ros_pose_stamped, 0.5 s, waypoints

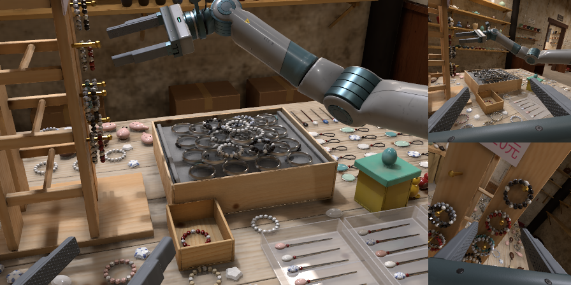R 954 -281 397, 73 65 -21, 67 -63 38, 91. L 579 152 303, 20 -98 -7, -95 -21 25, 128. Camera 264 446 666, 45 -76 -46, -86 -51 0
right_pose: {position: {x: 0.9540, y: -0.2813, z: 0.3969}, orientation: {x: -0.658, y: -0.416, z: -0.620, w: 0.102}}
right_gripper: {position: 0.0905}
left_pose: {position: {x: 0.5792, y: 0.1525, z: 0.3026}, orientation: {x: 0.620, y: -0.388, z: 0.470, w: 0.494}}
left_gripper: {position: 0.1280}

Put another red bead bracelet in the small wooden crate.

right_pose: {position: {x: 0.9914, y: -0.2448, z: 0.3819}, orientation: {x: -0.659, y: -0.414, z: -0.620, w: 0.101}}
left_pose: {position: {x: 0.5794, y: 0.1526, z: 0.3025}, orientation: {x: 0.620, y: -0.389, z: 0.470, w: 0.494}}
